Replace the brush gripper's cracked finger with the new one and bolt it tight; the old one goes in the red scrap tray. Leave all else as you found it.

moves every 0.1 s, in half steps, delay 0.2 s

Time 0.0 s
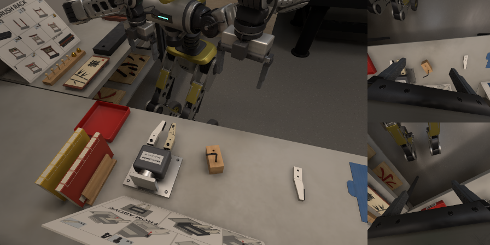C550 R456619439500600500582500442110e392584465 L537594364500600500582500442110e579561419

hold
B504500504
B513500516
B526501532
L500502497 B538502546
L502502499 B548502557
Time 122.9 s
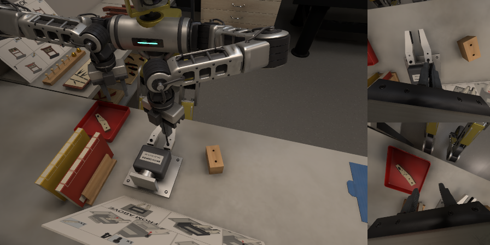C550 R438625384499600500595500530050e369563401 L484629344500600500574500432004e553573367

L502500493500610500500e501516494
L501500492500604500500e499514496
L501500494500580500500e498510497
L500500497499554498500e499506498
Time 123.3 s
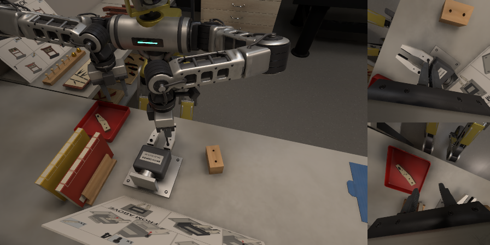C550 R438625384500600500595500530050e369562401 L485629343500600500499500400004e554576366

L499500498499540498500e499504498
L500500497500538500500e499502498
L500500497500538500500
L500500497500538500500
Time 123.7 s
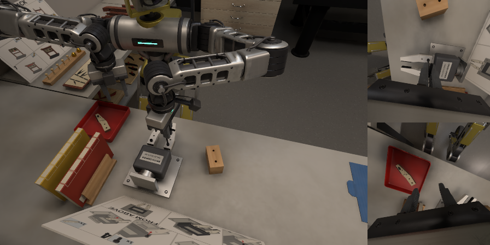C550 R438625384499600500595500530050e369563401 L484629343500600500459500409004e553578365

L499500498500538500500
L499500498500540500500
L499500498500540500500
L499500498500538500500
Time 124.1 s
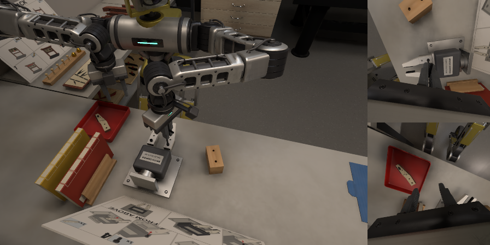C550 R438625384500600500595500530050e369563401 L484629342500600500435500424004e553579365

L499500498500528500500
L500500500500520500500
L500500500500516500500
L500500500500516500500
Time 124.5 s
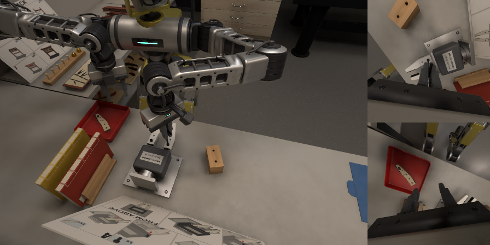C550 R438625384500600500595500530050e369563401 L484629342500600500419500441005e553581364

L499500498500516500500
L499500498500516500500
L499500498500516500500e498494501
L499500498500516500500
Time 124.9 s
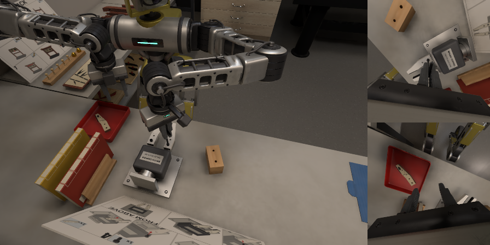C550 R438625384499600500595500530050e369563401 L484629342500600500414500449005e553581364

L499500498500516500500
L499500498500516500500
L499500498500516500500
L499500498500516500500
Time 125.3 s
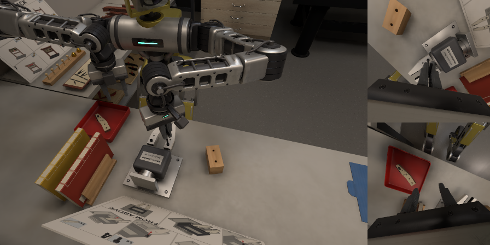C550 R438625384499600500595500530050e369563401 L484629342499600500409499458005e552580364

L499500498500516500500
L499500498500516500500
L499500498500516500500
L500500500500496500500
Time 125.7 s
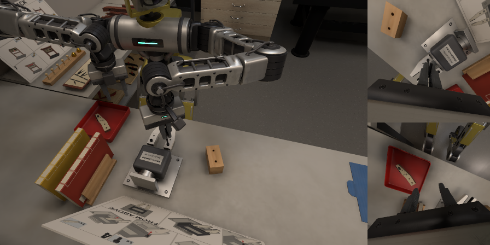C550 R438625384499600500595500530050e369563401 L483629342499600500406499466005e552581364

hold
hold
hold
hold
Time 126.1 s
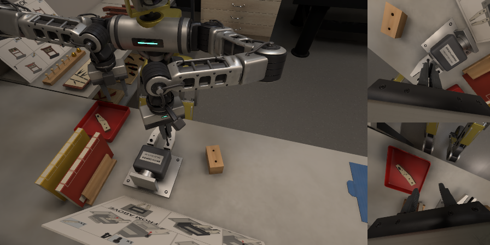C550 R438625384499600500595500530050e369563401 L484629342499600500406499466005e552581364

L500478500500498500500
L503458500500492500500
L509448498498466501500
L518450494498434501500e509472513
L527492490502410499500e517484513
L531502488503396500500e519490513
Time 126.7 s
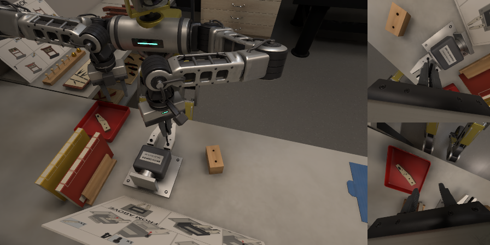C550 R438625384500600500595500530050e369563401 L484622342499600499411499455004e553579365

L532500489500390500500e522492513
L535500490500388500500e521494515
L533502491500388500500e521494515
L530502490502390499500e518494514
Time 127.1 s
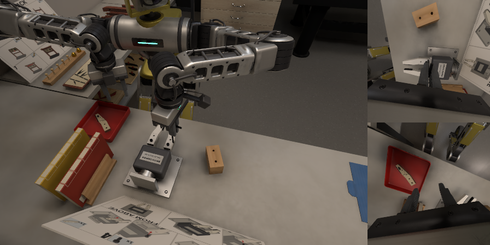C550 R438625384500600500595500530050e369563401 L491621339499600499466499406004e557576368

L532500489500390500500e518492514
L533502488500388500500e521494515
L533500491500388500500e519494516
L531500492500388500500e516494515
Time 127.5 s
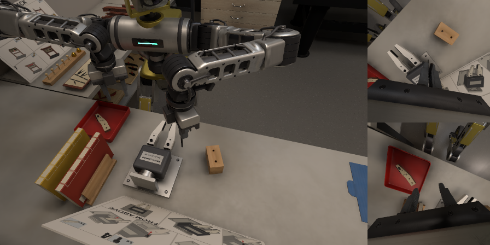C550 R438625384500600500595500530050e369563401 L498621337500600499548500412004e561574371

L533500491500388500500e516496515
L533500491500388500500e515496514
L533500491500388500500e515496514
L533500491500388500500e515494514
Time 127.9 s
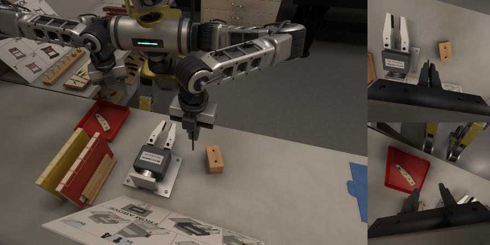C550 R438625384499600500595500530050e369563401 L505622335500600500598500479004e565573375

L532500489500388500500e515496514
L532502489500388500500e512496513
L532502489500390500500e511496512
L529500489500394500500e511498512
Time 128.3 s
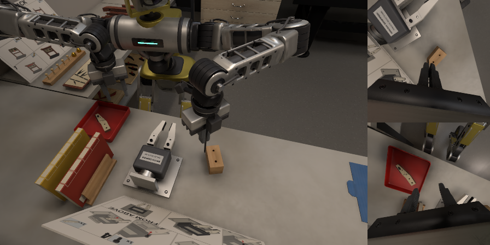C550 R438625384500600500595500530050e369563401 L513622333500600500580500560004e569572378

L526506491500408500500e509500508
L520514493500424500500e508502507
L512526496500450500500
L503532498500476500500
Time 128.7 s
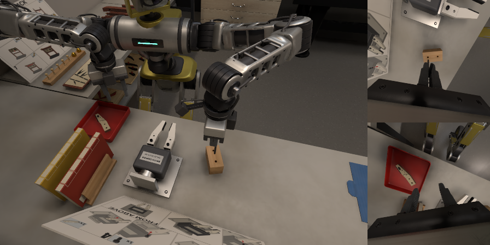C550 R438625384499600500595500530050e369563401 L519622331500600501515499599004e571572380

L500524500
hold
hold
L500500500500500500500
